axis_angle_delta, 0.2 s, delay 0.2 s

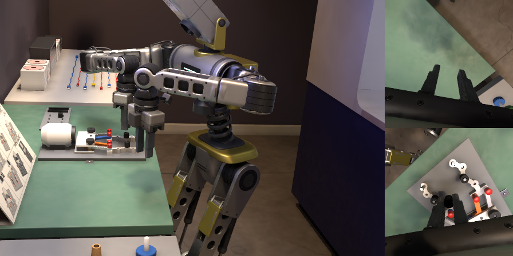R 319 -57 988, 0 -1 -100, 75 66 0, 16. L 420 260 1033, 0 0 -100, -9 100 0, 35. Base. Camera 1033 1367 1547, -54 -78 -33, -83 55 7

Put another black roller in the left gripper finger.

right position: -2.1 6.0 -1.7; rotation: 1.00 0.05 -0.08 0.3; gripper: 0.8
left position: 0.0 0.0 0.0
base: 0.0 0.0 0.0
